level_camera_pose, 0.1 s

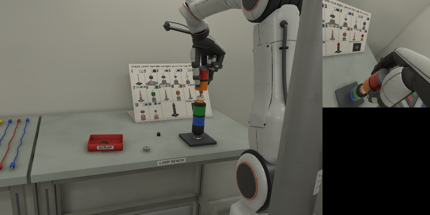R 166 206 1106, 2 100 1, 55 -1 83, 41, tips 20 35 176, 33 98 178, 8 97 178, -14 60 80, -31 60 72. Camera 461, 1 28 96, 100 -4 0
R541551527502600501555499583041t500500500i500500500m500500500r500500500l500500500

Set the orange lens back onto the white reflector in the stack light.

R542554527502600501555498583027t502513497i499492499m500495498l501500500
